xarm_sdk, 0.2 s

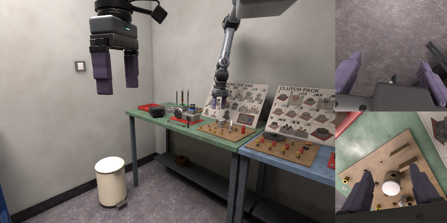R 143 -425 120, 5 9 -99, -82 -57 -9, 58. L 325 458 361, 0 0 -100, 0 -100 0, 94. Base. Camera 116 790 403, 29 -92 -25, -95 -30 -1
right.set_servo_cartesian([142.6, -425.2, 120.1, -174.6, 2.5, -55.2])
right.set_gripper_position(526)
left.set_servo_cartesian([324.8, 457.7, 361.1, -180.0, 0.0, 0.0])
left.set_gripper_position(850)
base.move(0.0, 0.0, 0.0)

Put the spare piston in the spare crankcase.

right.set_servo_cartesian([127.4, -390.1, 102.8, -179.8, 0.2, -69.7])
left.set_servo_cartesian([325.0, 457.8, 361.2, -180.0, 0.0, 0.0])
base.move(-0.1, 0.0, 0.0)
